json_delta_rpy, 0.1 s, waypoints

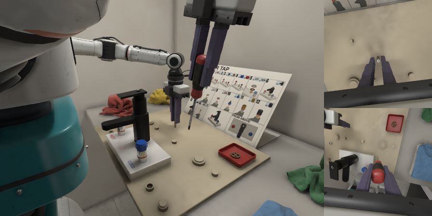R 395 -112 303, 0 21 -98, 0 -98 -21, 29. L 533 169 51, 0 0 -100, 0 -100 0, 18. Base. Camera 117 -397 382, 49 79 -36, 85 -53 -2

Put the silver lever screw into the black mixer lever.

{"right": {"position": {"x": 0.0, "y": 0.1, "z": 0.6}, "rotation": {"roll": 0.4, "pitch": -0.2, "yaw": 0.4}, "grip": 0.00}, "left": {"position": {"x": -0.9, "y": -0.1, "z": 0.0}, "grip": 0.11}, "base": {"forward": 0.3, "left": 0.0, "turn_left": 0.0}}
